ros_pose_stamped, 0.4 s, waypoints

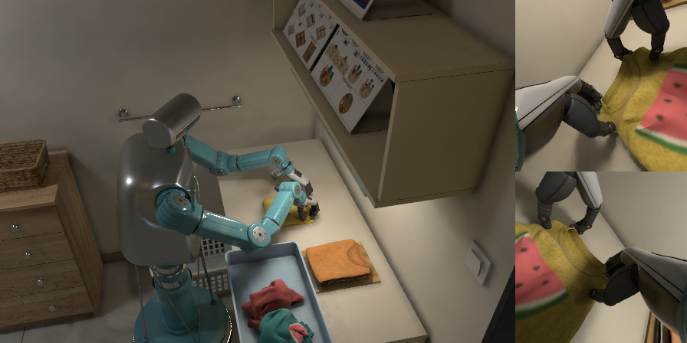R 601 3 23, -4 -1 -100, 94 35 -4, 22, tips 15 30 124, 21 70 125, 4 64 125. L 604 142 24, -4 1 -100, -94 33 4, 38, tips 15 -20 124, 21 -73 125, 4 -74 125. Base. Camera 172 -1428 1378, 13 79 -60, 98 -18 -3
right_pose: {position: {x: 0.6011, y: 0.0026, z: 0.0228}, orientation: {x: -0.572, y: -0.820, z: 0.015, w: 0.011}}
right_gripper: {position: 0.0219}
right_thumb: {thumb_x: 0.0153, thumb_y: 0.0302, thumb_z: 0.1238}
right_index: {index_x: 0.0209, index_y: 0.0704, index_z: 0.1252}
right_middle: {middle_x: 0.0041, middle_y: 0.0639, middle_z: 0.1249}
left_pose: {position: {x: 0.6036, y: 0.1417, z: 0.0243}, orientation: {x: 0.577, y: -0.816, z: -0.014, w: 0.013}}
left_gripper: {position: 0.0379}
left_thumb: {thumb_x: 0.0151, thumb_y: -0.0204, thumb_z: 0.1245}
left_index: {index_x: 0.0210, index_y: -0.0731, index_z: 0.1251}
left_middle: {middle_x: 0.0041, middle_y: -0.0735, middle_z: 0.1250}
base: {forward: 0.0000, left: 0.0000, turn_left: 0.000}

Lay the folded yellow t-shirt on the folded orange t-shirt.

right_pose: {position: {x: 0.5930, y: 0.0015, z: 0.0241}, orientation: {x: -0.572, y: -0.821, z: -0.001, w: 0.000}}
right_gripper: {position: 0.0342}
right_thumb: {thumb_x: 0.0153, thumb_y: 0.0199, thumb_z: 0.1239}
right_index: {index_x: 0.0209, index_y: 0.0745, index_z: 0.1252}
right_middle: {middle_x: 0.0041, middle_y: 0.0739, middle_z: 0.1248}
left_pose: {position: {x: 0.5950, y: 0.1421, z: 0.0231}, orientation: {x: 0.574, y: -0.819, z: 0.004, w: -0.002}}
left_gripper: {position: 0.0394}
left_thumb: {thumb_x: 0.0151, thumb_y: -0.0194, thumb_z: 0.1245}
left_index: {index_x: 0.0210, index_y: -0.0733, index_z: 0.1252}
left_middle: {middle_x: 0.0041, middle_y: -0.0745, middle_z: 0.1250}
base: {forward: -0.0001, left: 0.0000, turn_left: 0.000}
